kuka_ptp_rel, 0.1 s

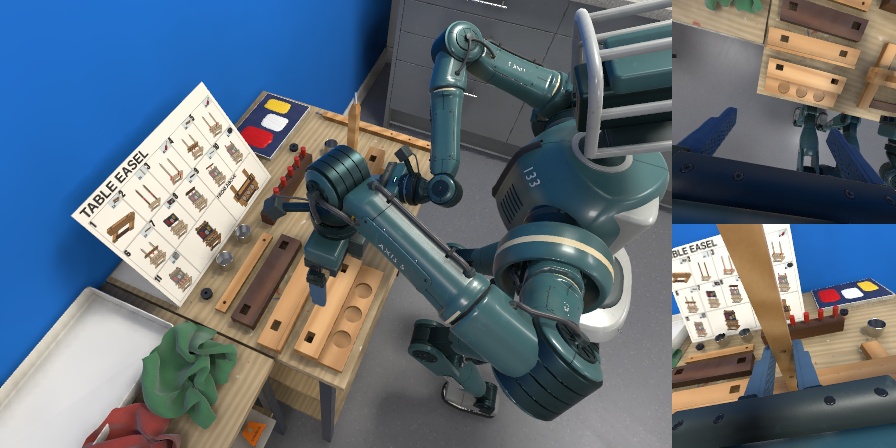R joints 113 -8 -112 112 -138 96 -54, 455 83 159, 94 1 -35, 1 -100 0, 22. L joints -9 127 29 96 129 -100 22, 375 373 318, 0 0 -100, 0 -100 0, 110. Torso joints 255. Base. Camera 248 690 921, 21 -53 -82, -92 -39 1

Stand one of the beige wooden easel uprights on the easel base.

R: PTP_REL {A1 -0.17, A2 -0.14, A3 -0.20, A4 -0.11, A5 -0.14, A6 -0.02, A7 0.15}
R: GRIP(0.0)
